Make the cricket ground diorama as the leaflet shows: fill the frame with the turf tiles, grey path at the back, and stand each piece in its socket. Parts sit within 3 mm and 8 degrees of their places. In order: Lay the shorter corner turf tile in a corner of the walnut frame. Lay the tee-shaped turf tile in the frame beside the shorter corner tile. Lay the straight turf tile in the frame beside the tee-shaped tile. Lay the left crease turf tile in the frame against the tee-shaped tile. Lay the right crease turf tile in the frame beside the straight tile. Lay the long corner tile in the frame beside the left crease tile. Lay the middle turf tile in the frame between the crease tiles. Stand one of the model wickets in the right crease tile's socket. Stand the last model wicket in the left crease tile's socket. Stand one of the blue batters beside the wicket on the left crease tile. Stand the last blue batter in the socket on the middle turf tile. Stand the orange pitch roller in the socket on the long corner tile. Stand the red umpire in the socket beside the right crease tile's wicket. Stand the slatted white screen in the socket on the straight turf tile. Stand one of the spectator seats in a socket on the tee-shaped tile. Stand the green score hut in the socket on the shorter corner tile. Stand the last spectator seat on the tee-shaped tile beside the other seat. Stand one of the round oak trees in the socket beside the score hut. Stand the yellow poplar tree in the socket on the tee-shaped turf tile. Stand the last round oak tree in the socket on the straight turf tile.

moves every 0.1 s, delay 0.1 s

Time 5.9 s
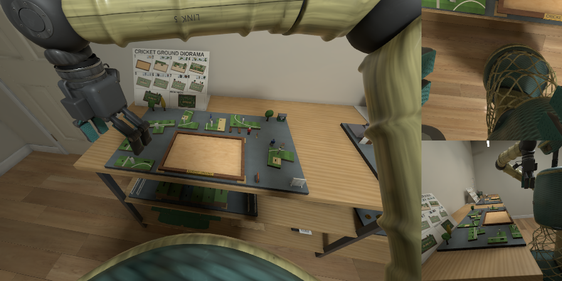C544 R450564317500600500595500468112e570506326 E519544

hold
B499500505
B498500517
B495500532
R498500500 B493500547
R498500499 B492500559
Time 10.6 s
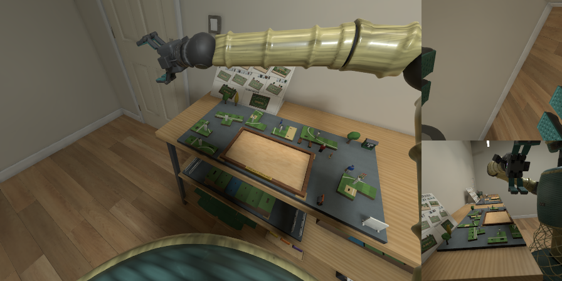C544 R452547404416523550526596501112e609523324 E519544

R494489490516483502500
R487490483516482499500
R485495479515481496500e491493501
R486500476514480494500e489492501
R488506475513480491500e489492501
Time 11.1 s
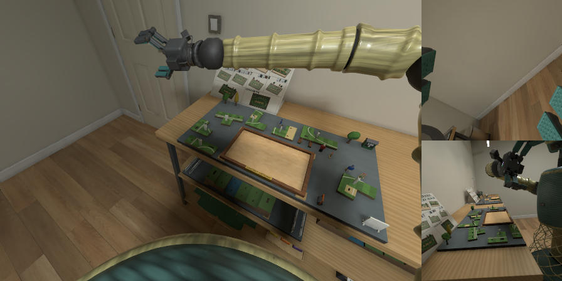C544 R448543396404513524521591536112e607521324 E519544

R492513476511481489500e489492501
R497519478510482487500e489492501
R501523481510482485500e488491501
R505527484509483483500e488491501
R510529487508485481500e488491500
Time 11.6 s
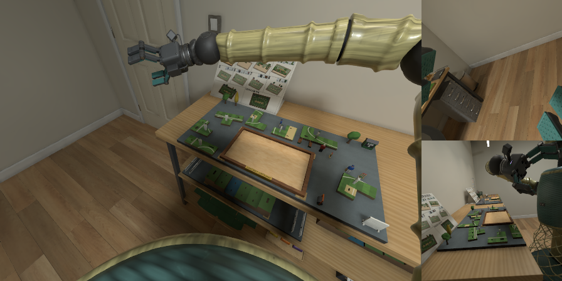C544 R446552385406533495523576561112e601518325 E519544

R515531491507487480500e488491499
R519530495507488479500e488491500
R521530499507490478500e488491500
R524528503506492478500e488491500
R527525506506493478500e489492499
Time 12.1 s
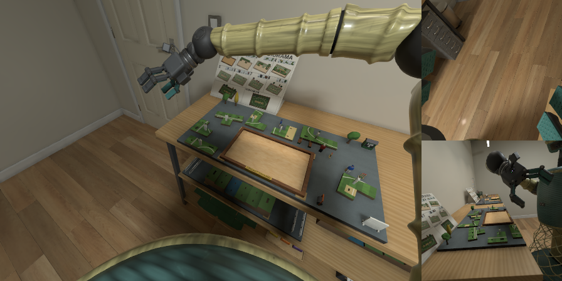C544 R456569382427566483533556576112e596514325 E519544

R529522508506494478500e489492499
R529520510506496479500e489493500
R529516512505498480500e490493499
R529513512505499481500e490493499
R528509512505499482500e490494500
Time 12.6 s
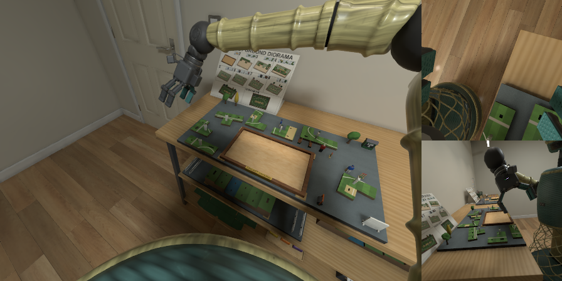C544 R472580387458590487544533584112e592511324 E519544

R526506513505500483500e491494500
R524505512505500484500e491495500
R522503511504501486500e492495500
R520501510504501488500e493496500
R518500509504501489500e494496499
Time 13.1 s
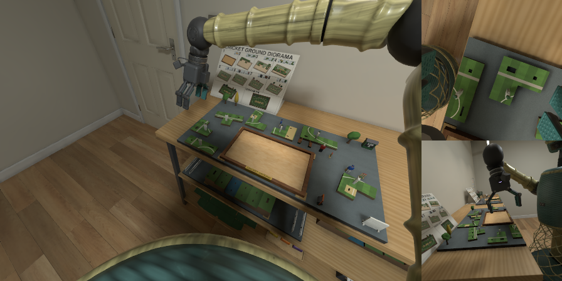C544 R485583393483598494550514585112e589510324 E519544

R515500508503501491500e494496499
R511498506502501493500e495497500
R508498504502501494500e497498500
R505500503e498499500
R503500502501500498500e498499500
